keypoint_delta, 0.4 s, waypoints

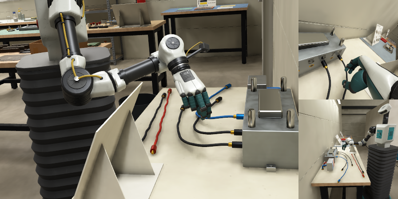R 126 400 1121, 18 98 2, 25 -3 -97, 27, tips 15 26 124, 24 68 126, 6 68 125, -10 40 66, -21 39 60. Base. Camera 521, -3 29 96, 100 9 0

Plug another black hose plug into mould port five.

R482507570467501506515499524t500500501m500501500l499500500 B500500500
